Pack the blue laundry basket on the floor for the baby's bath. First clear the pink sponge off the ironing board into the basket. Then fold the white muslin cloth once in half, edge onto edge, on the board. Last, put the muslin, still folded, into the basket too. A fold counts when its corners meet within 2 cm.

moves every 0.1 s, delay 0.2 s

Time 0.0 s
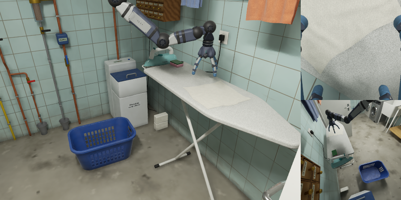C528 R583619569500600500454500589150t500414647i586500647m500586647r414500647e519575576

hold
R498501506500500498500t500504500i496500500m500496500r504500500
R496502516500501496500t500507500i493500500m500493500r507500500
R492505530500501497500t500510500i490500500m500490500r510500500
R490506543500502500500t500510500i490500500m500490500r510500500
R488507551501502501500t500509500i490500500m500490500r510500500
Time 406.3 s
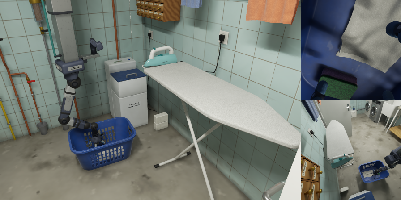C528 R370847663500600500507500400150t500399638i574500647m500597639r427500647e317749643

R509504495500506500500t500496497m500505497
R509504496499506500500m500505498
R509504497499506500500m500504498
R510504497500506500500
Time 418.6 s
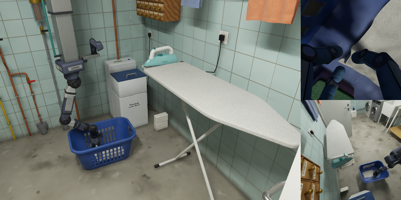C528 R365852667498600503537504407121t500472647i512500647m500609633r477500648e318749640

Rr508500498
hold
hold
hold
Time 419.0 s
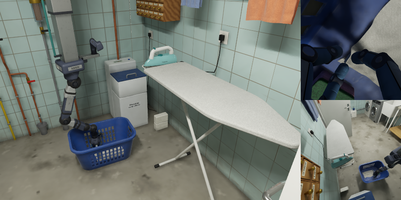C528 R365852667498600503537504407121t500472647i512500647m500609633r486500648e318749640

R500504492
R499508484
R497510486
R498511492
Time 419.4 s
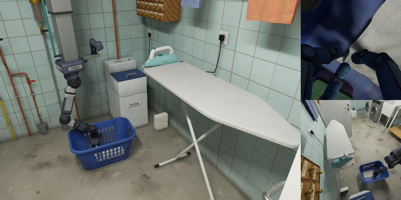C528 R365854664498600504537504407121t500472647i512500647m500609633r488500647e316749644

R501511496500499500500
R501510498
R499508501
R497506503
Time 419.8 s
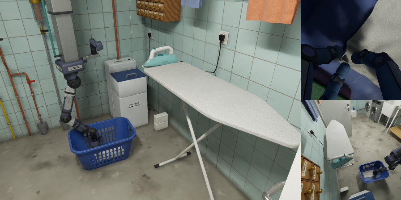C528 R364858662498600504537504407121t500472647i512500647m500609633r488500647e317750648

R498504504
R498501505
R497500506
R496500506
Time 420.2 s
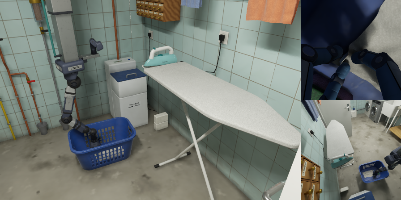C528 R363860663498600504537504407121t500472647i512500647m500609633r488500647e319750645

R497500506
R498500506
R499500504
R499500502
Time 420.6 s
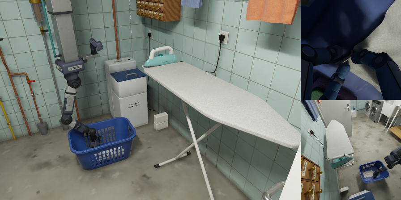C528 R362860666498600503537504407121t500472647i512500647m500609633r488500647e321750641

hold
hold
R501492498
R501484496
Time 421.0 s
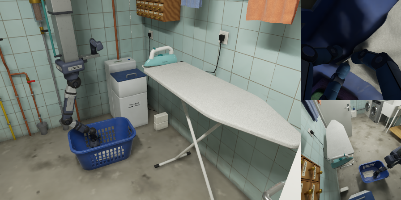C528 R362860666498600504537504407121t500472647i512500647m500609633r488500647e321750641

R502485491
R504491485
R506495481
R506498480
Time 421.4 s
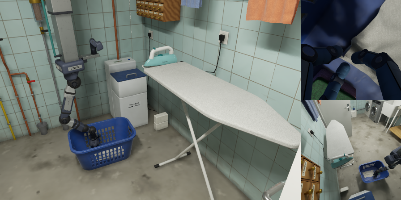C528 R363855662498600504537504407121t500472647i512500647m500609633r488500647e315749646

R504500486
hold
R500500497
hold
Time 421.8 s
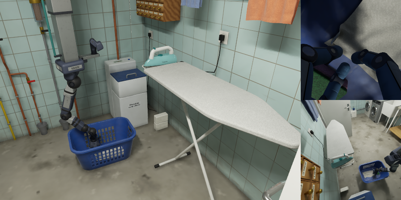C528 R365854657498600504537505407121t500472647i512500647m500609633r488500647e314749657

hold
R500505501
R501509500
R501510500
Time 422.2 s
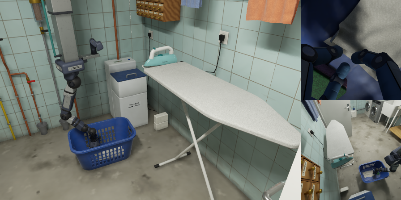C528 R364855657498600504537504407121t500472647i512500647m500609633r488500647e315749657

R501510500
R500511500
R501510500
R501506500
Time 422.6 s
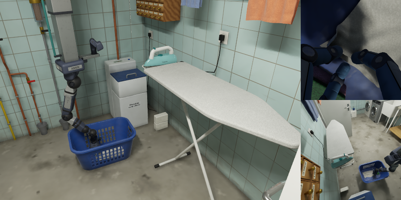C528 R365860657498600504537504407121t500472647i512500647m500609633r488500647e318750656

hold
hold
Rt500487500
Rt500484501
Rt500483500
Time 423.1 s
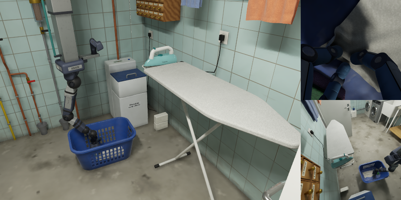C528 R365861657498600504537504407121t500472647i510500646m500609633r488500646e319751656

Rt500486500
hold
hold
hold
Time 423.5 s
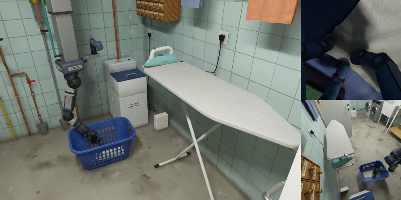C528 R365861657498600504537504407142t500452647i510499646m500609633r488499646e319751656

hold
hold
R499501501497500499500
R499502501495500498500
R499502499496500498500
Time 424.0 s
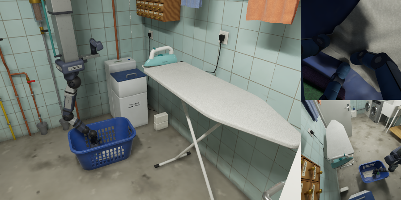C528 R365861657499600502537502407144t500449647i510500646m500609633r488500646e319751654

hold
hold
hold
hold
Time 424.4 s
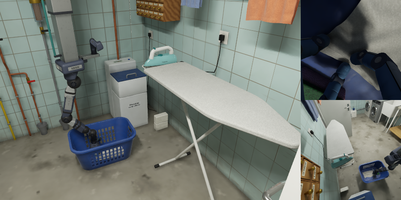C528 R365861657500600499537499407145t500449647i510500646m500609633r489500646e319750649

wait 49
R499496499
R499491499
R500488500
R500488500
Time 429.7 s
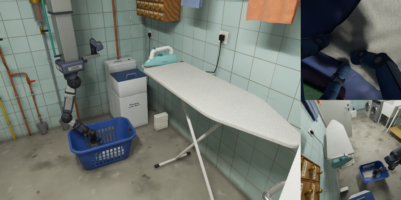C528 R365860657500600499537499407145t500449647i511500646m500609633r488500646e317750648

R500488500
R500489500
R499493500
hold
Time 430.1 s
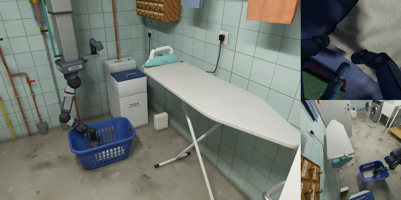C528 R365854657501600499537499407145t500449647i511500647m500609633r488500646e314748647

R501500500
hold
R500499500500501500500
R499496504501507500500
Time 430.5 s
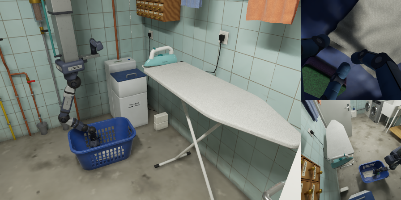C528 R365853657501600499537498407145t500449647i511500647m500609633r488500646e314748647

R499493508502514500500
R499491510501517500500
R499491511500518500500
R499491511500518501500
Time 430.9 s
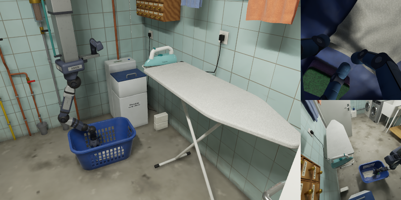C528 R365852659500600500527500404145t500449647i511500647m500609633r488500646e313748646

R499492510501516501500
R499495508501510500500
R499498503500504500500
hold
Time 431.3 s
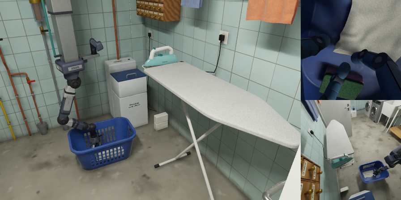C528 R364847663500600500500500400145t500449647i511500647m500609633r488500646e315747637

hold
hold
hold
R512504496500504500500
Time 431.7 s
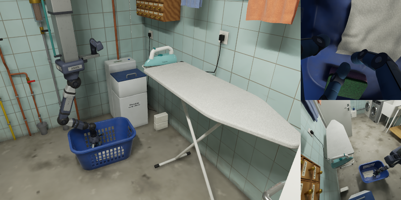C528 R364847664500600500499500400145t500449647i511500647m500609633r488500646e315747637

R524507493500509500500
R530508492500511500500
R530507491500511500500
R529507489499511500500
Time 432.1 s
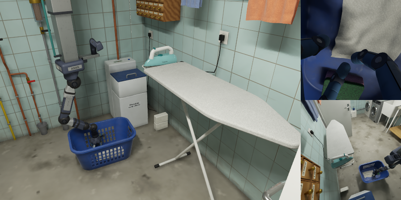C528 R371849662500600500490500400145t500449647i511500647m500609633r488500646e318750647

R526507490499510500500
R517505495500506500500
hold
R499500500
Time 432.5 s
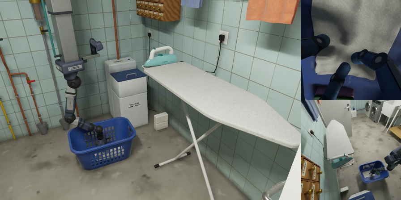C528 R381852658500600500477500403145t500449647i511500647m500609633r488500646e325753652

hold
R499500500500499499500
R493501499499492499500
R485502498499485500500
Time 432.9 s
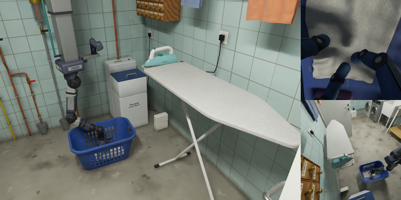C528 R383852658500600500475500403145t500449647i511500647m500609633r488500646e327753653

R481502497499481500500
R481503497500481500500
R482503497500481500500
R481503497499481500500
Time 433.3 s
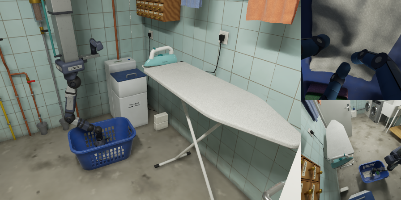C528 R378853657500600499493499400145t500449647i511500647m500609633r488500646e323752651

R481502497499481500500
R482503497499482500500
R485504498500485500500
R489506499500490500500
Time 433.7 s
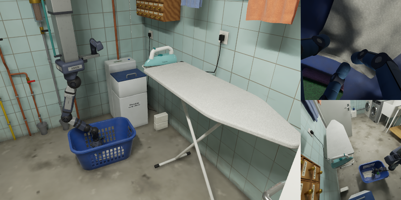C528 R369854656501600498525498403145t500449647i511500647m500609633r488500646e316749650

R494509500499495500500
R497511501
R500511501
R500510502500500499500
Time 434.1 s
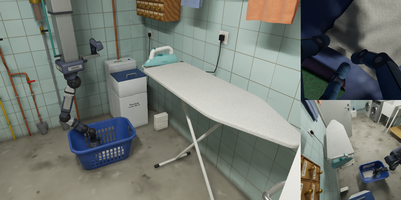C528 R364857655501600497537497407145t500449647i511500647m500609633r488500646e316749648

R500506502
R499502500
hold
hold
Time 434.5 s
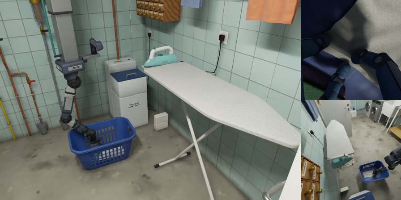C528 R364860656502600498537497407144t500450647i511500647m500609633r488500646e318750647

hold
hold
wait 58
R500495499
R500488500
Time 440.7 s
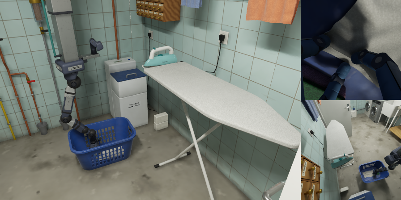C528 R364861656502600498537497407144t500450647i511500647m500609633r488500646e318750647

R499485501500501500500
R500485502500503500500
R500486506500509500500
R501488509501514500500
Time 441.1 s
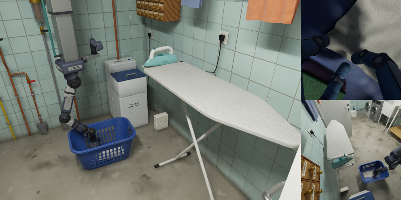C528 R364856656502600498536497407144t500449647i511500647m500609633r488500646e314748645

R500490510501516501500
R499490512501517501500
R500489512501517501500
R500490510502516500500
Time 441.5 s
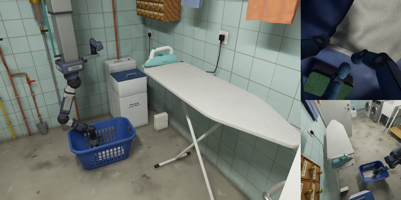C528 R364851660501600498517498401144t500449647i511500647m500609633r488500646e315748639

R499494507501510500500
hold
hold
hold
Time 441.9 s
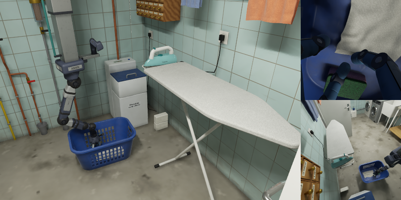C528 R364847664500600500499500400144t500449647i511500647m500609633r488500646e316747636

R515492506502501498500t500506500i516500502m500469514r484500502
R530484512503502495500t500502500i537500500m500443515r463500500
R538481515503503494500t500497500i538500500m500452511r462500500
R537481514503503494500t500492500i531500499m500473501r470500499
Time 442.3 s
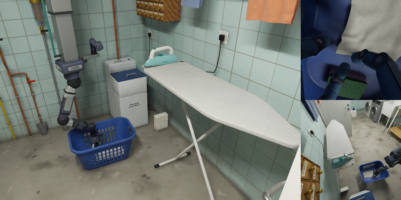C528 R368845665502600501497501400126t500452647i519500648m500594642r481500647e316748638

R536481514503503494500t500491500i519500499m500495499r482500499
R535481514503502494500i510500499
R536481515503502494500
R536481514503503494500
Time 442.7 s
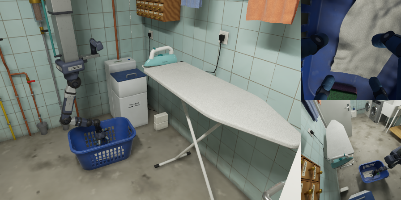C528 R382838671510599505494506400095t500445647i553500647m500556647r447500647e320750641

R536481514503503494500
R535481514503503494500
R536481515503502494500
R534482514503502494500
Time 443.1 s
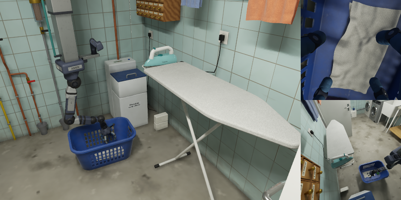C528 R400828678520597509490511401100t500442647i558500647m500558647r443500647e328753646

R521488508502502496500
hold
hold
hold
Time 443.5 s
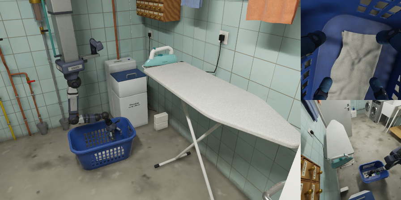C528 R411822682527596512489515402100t500442647i558500647m500558647r443500647e333754648

Rr510500500
Rr510500502
R500500500r506500503
Rr506500503
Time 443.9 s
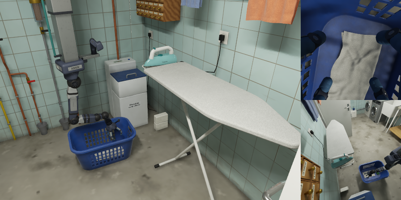C528 R411822682527596512488515402100t500442647i558500647m500558647r447500647e333754648

Rr507500502
Rr510500501
Rr511500500
Rr511500500
